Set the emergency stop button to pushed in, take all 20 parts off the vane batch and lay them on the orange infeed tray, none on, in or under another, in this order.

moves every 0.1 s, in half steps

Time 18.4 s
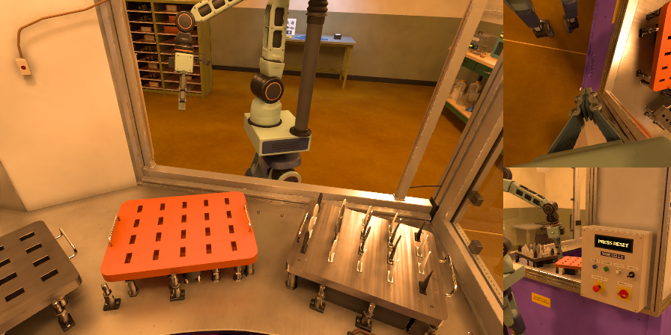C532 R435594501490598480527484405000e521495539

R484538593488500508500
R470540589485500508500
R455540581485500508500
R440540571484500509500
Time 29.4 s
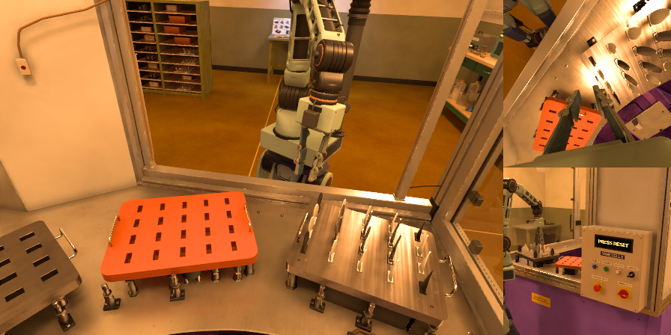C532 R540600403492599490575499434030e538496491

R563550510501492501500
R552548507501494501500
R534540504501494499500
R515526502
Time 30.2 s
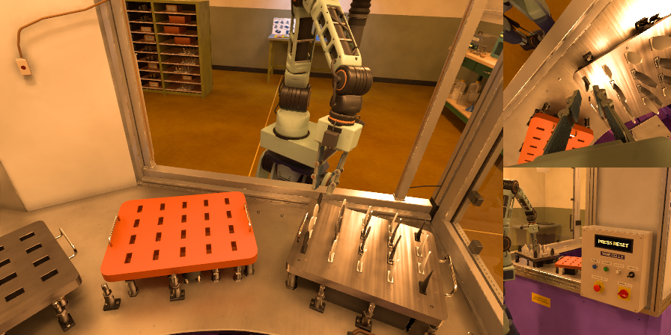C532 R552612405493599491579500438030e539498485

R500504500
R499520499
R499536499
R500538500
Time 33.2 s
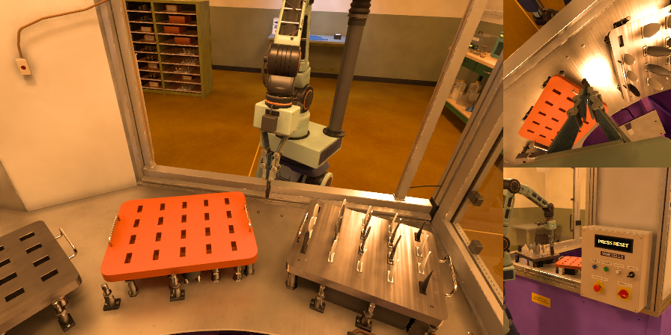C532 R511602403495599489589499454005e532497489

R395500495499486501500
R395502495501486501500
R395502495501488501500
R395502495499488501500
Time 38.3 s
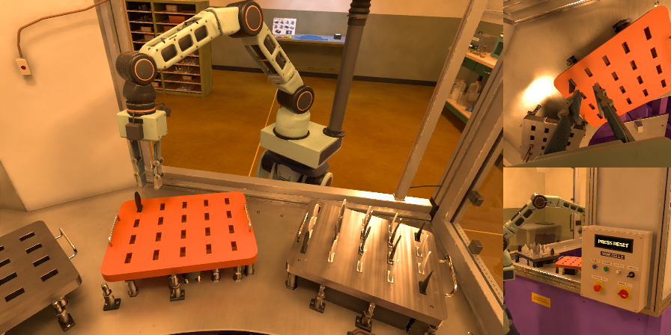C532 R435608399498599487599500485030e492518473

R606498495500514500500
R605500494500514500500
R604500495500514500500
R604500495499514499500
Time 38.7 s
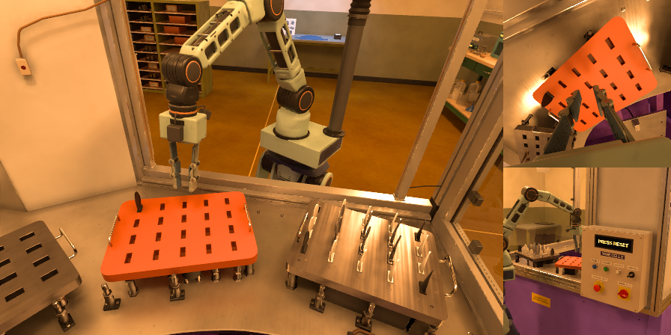C532 R461608397495599486596501474030e507508477

R604500495499514499500
R605500494499514499500
R605500494500514500500
R604500495500514500500
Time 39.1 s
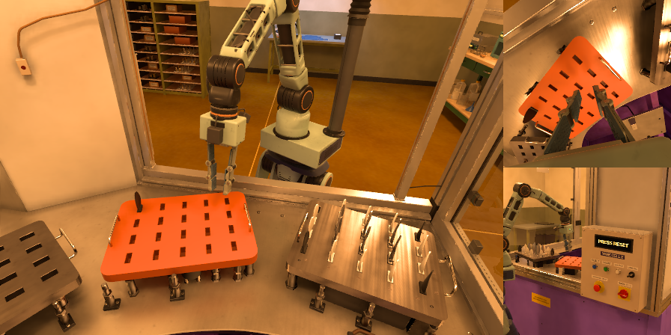C532 R485608396493599486593501463030e519503480

R605498494499514499500
R605498494499514499500
R605500494499514499500
R604500495500512500500
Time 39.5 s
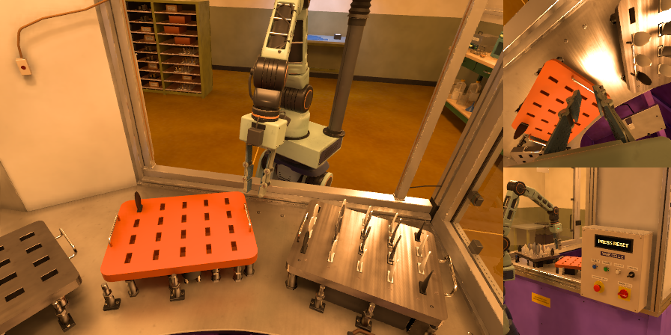C532 R505608395492599486589500454030e528500482

R604500495500512500500
R602500494497514500500
R604500492497514500500
R604502495500514500500
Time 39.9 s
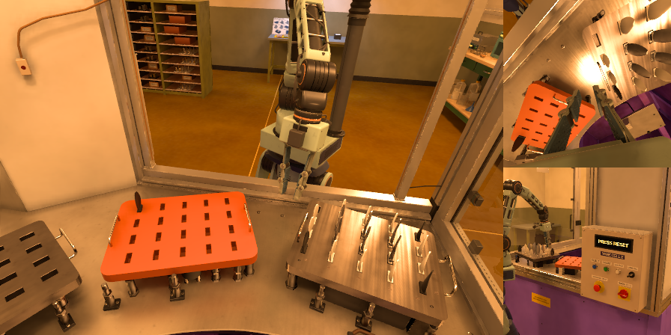C532 R528607393490598485584500445030e535499483

R595508495500512500500
R581514494499510499500
R554518497499508499500
R528520499
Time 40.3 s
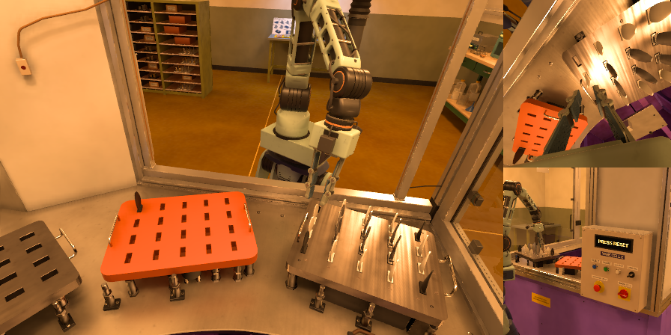C532 R546610393488598486579501439030e539500479

R510514499
hold
hold
hold
R500500500
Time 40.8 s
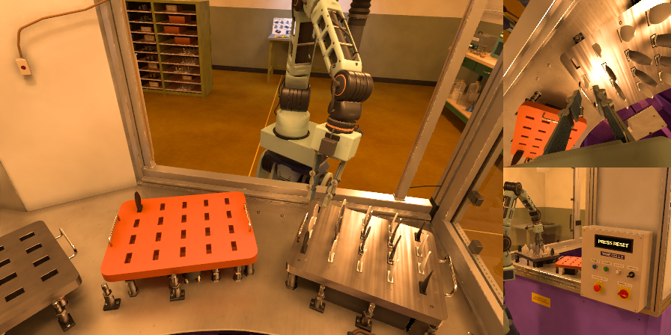C532 R547612393489598486579500438030e539500478

R500504500
R500518500
R500534500
R500536500
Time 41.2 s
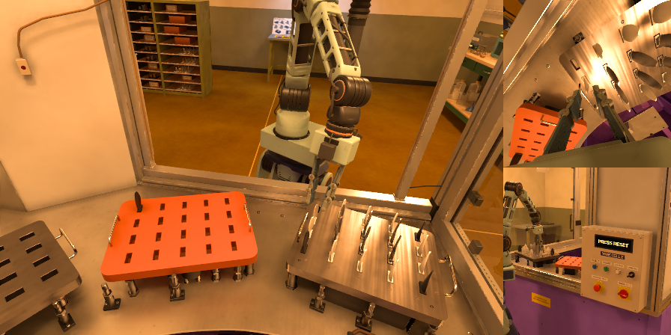C532 R547616393489598486579500438030e539501476

R500528500
R501516501
hold
R500500500
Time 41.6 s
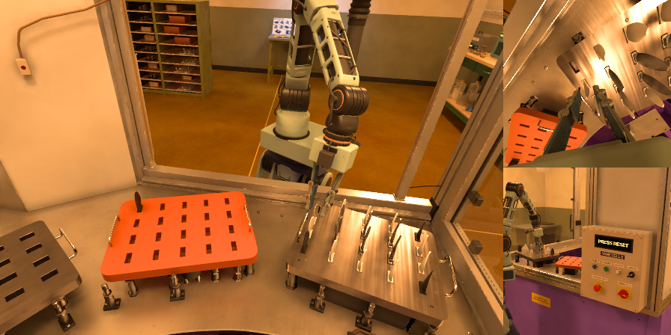C532 R547620393489598486579500438030e539502474

R500500500500502500470
hold
hold
hold
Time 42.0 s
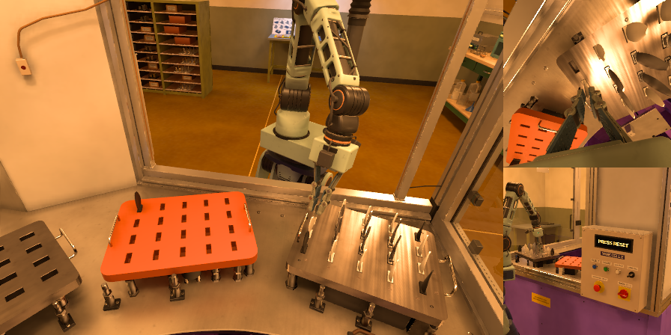C532 R547620393489598486578500438005e539502474

hold
hold
hold
hold
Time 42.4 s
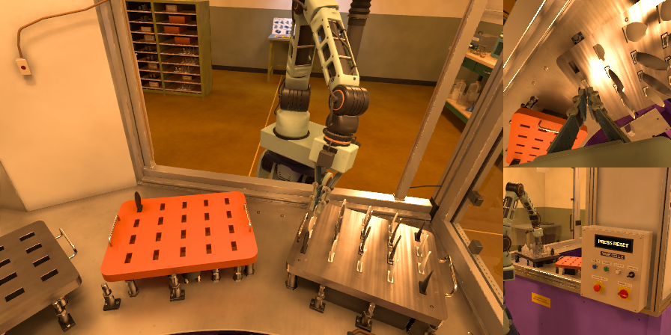C532 R547620393489598486578500438005e539502474

R500478500
R499452501
R496426501
R489416499500498500500
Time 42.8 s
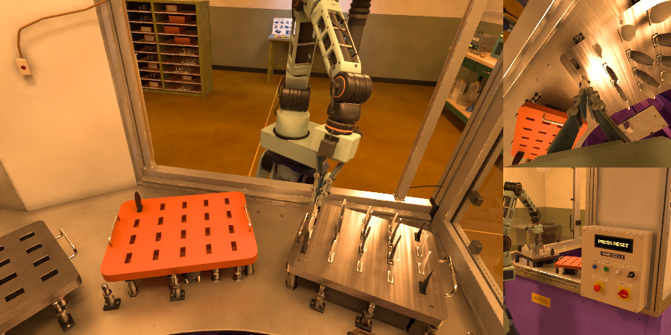C532 R547613393489598486578500438005e539500479

R459428497500494500500
R425450495500490500500
R405476494501488499500
R397494494500486500500
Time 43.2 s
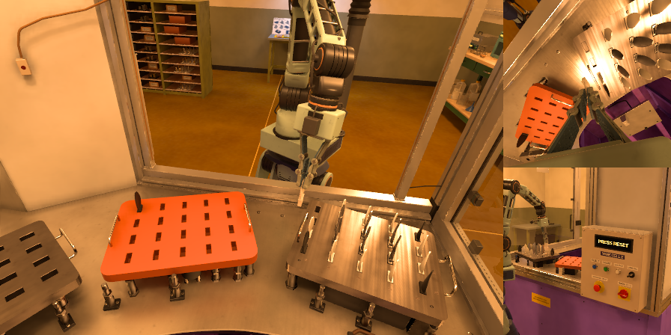C532 R536599392490598485582500442005e537498484

R394502494500484500500
R395502495500486500500
R397502494500486503500
R397502494500486503500
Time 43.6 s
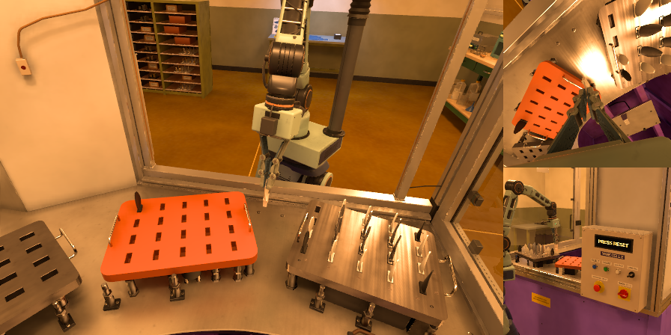C532 R510599390492598484588500453005e530499483

R394500494499486501500
R394502494500486500500
R397502494500486500500
R397502494499486501500
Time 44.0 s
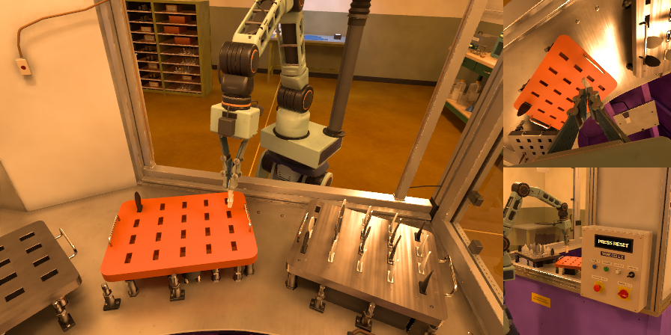C532 R486600389494598484593499463005e521503478

R394500494499486501500
R395500495500486503500
R397502494501486501500
R397502494500486500500e434536481
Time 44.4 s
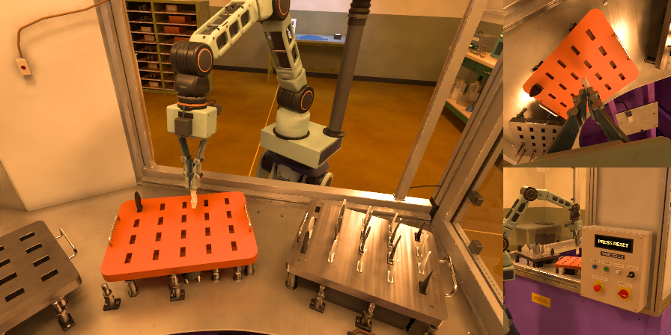C532 R466600388495598483596500472005e509509473

R394502494499486501500e433542483
R394502494499486501500
R398510492499486501500
R404522493499486501500
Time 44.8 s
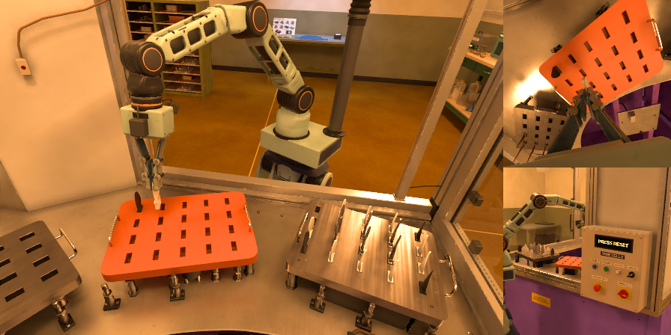C532 R440601386498598483599499485005e494520468

R420540495499490501500
R439552496499492501500
R468548497
R490532498
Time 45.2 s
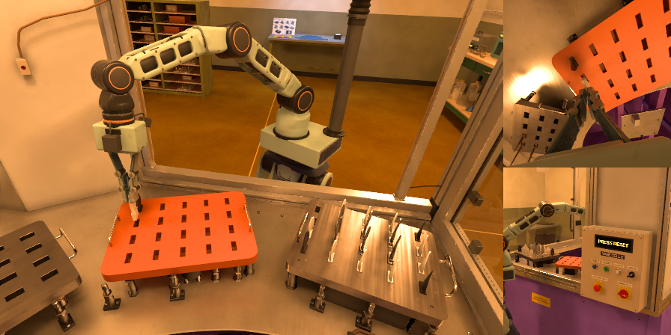C532 R426611385499598482600499491005e485532464

R500514500500500503500
R500504500
hold
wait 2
R501500501
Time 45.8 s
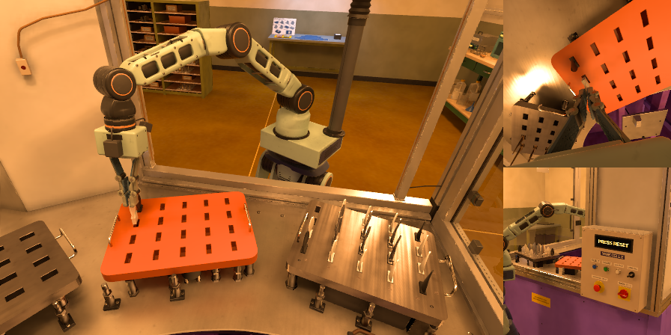C532 R426613385498598482600500491005e485532464

R501502501500502500500
R501506501
R500510500
R500510500
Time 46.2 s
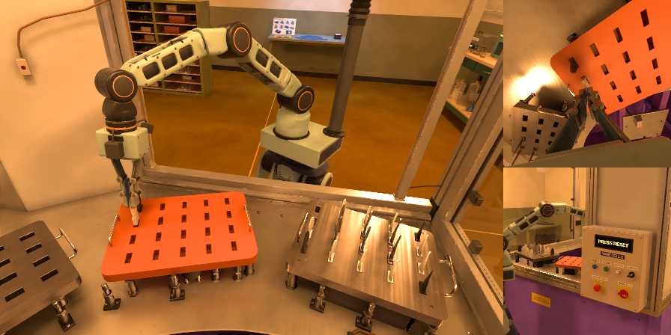C532 R426614386498598482600500490005e485531464

R500510500
R500510500
R500512500
R500512500
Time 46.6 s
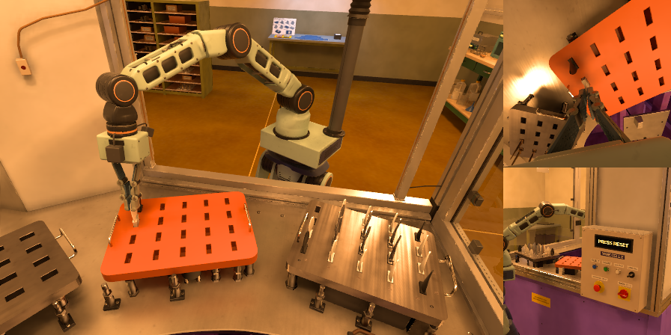C532 R426617385498598482600500490005e484532464

R500512500
R500510500
R499510501
R499508501
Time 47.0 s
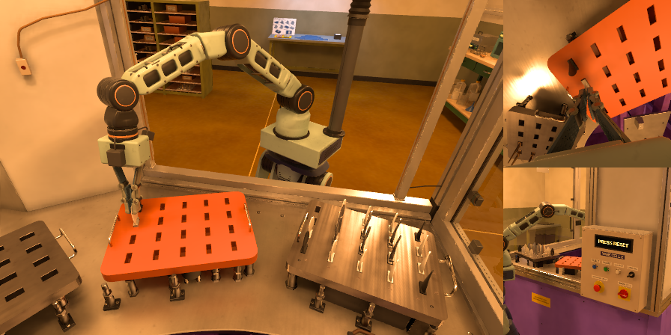C532 R426619386498598482600500490005e484533464

R500508500500500500524
hold
hold
hold
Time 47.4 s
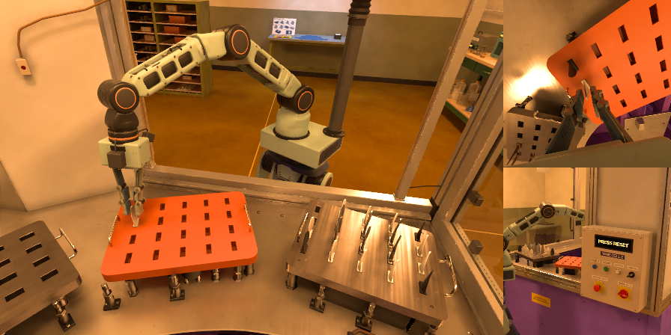C532 R426620386498598482600500490019e484533464

hold
hold
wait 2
R501478501
R508456500500502500500
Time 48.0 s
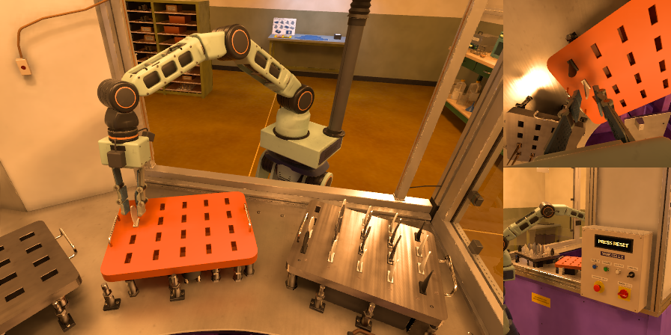C532 R426619386498598482600500490030e484532464

R534442499500506500500
R562444497499508501500
R588464496497512500500
R602488496497514500500
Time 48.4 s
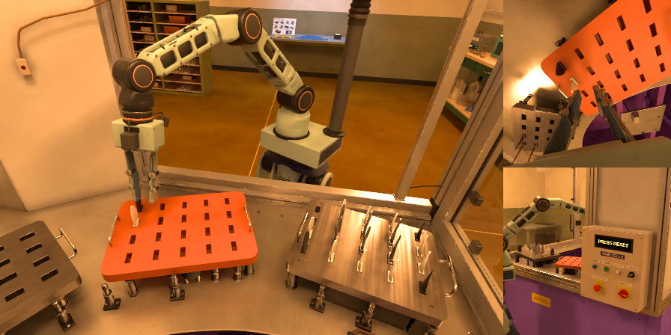C532 R439608385496598481599501484030e493521468

R608500494496514501500
R609500495496516501500
R608498497497516500500
R606498495497514500500
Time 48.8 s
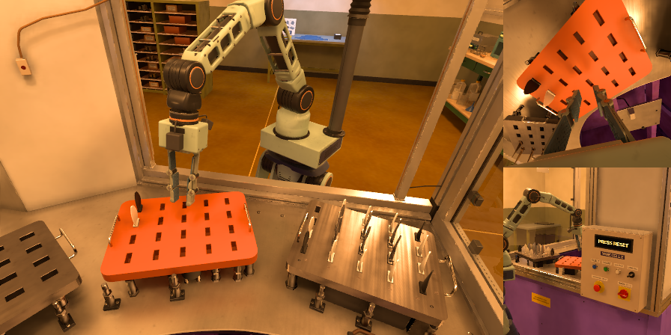C532 R463608384492597478596501472030e508510472

R606500495497514500500
R609500495497516500500
R606500495499516501500
R605500494499514501500
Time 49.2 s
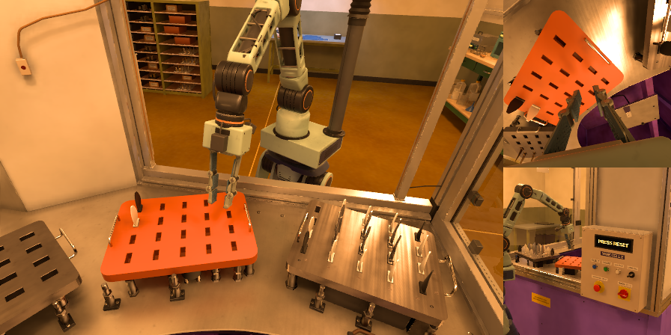C532 R486608383489597477592501461030e521504475

R608500494497514500500
R606498495497516500500
R605498497496516501500
R606500495496514501500
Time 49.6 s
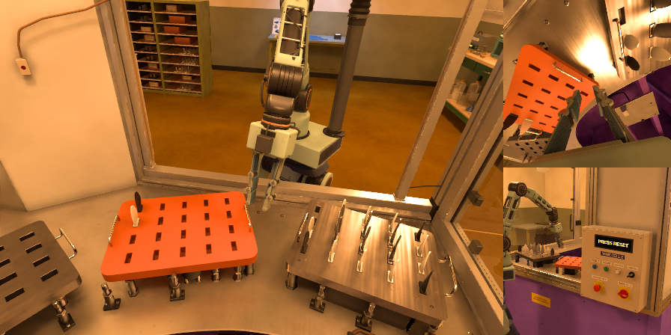C532 R510607382485596476587501451030e532501477

R606500495497514500500
R605502494497514500500
R601506495497514500500
R587514497497512500500
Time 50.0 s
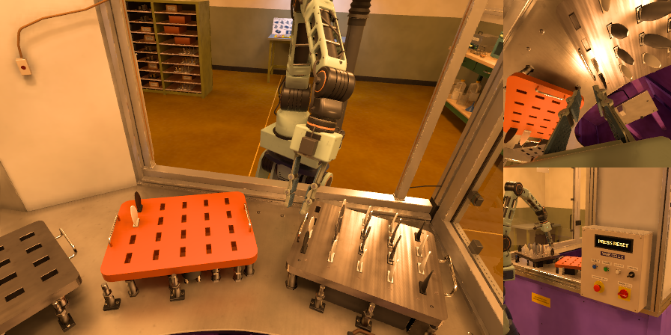C532 R531608381482595475582500443030e539501476

R557518497497508500500
R530522497
R511514498500502500500
R503504500
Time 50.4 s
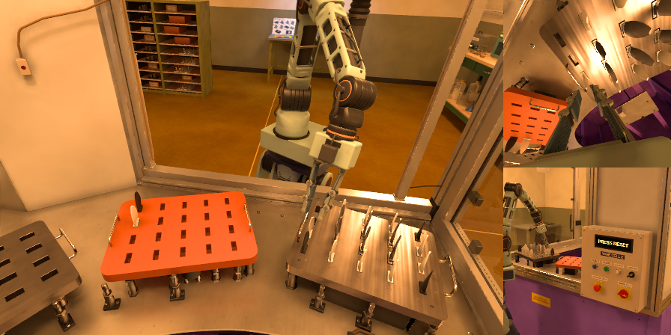C532 R542612380480595475579500438030e542502473

hold
hold
hold
hold
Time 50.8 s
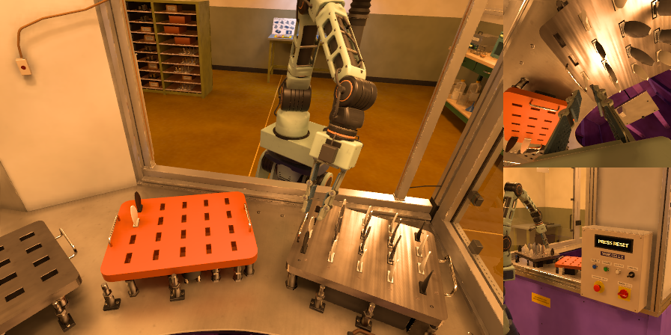C532 R542612380480595475578500438030e542502473

R500520500
R499538499
R499540499
R499530501
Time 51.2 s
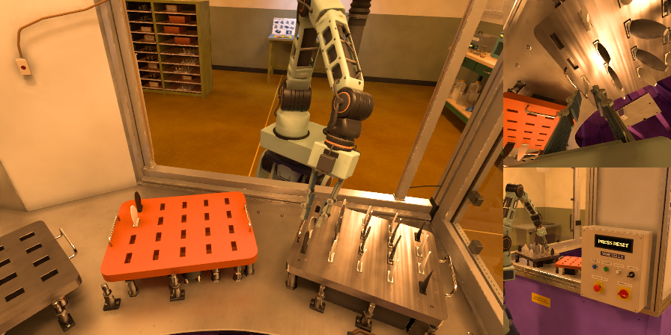C532 R542619380480595475578500438030e542503470

R500516503
hold
hold
R501500499500500500470
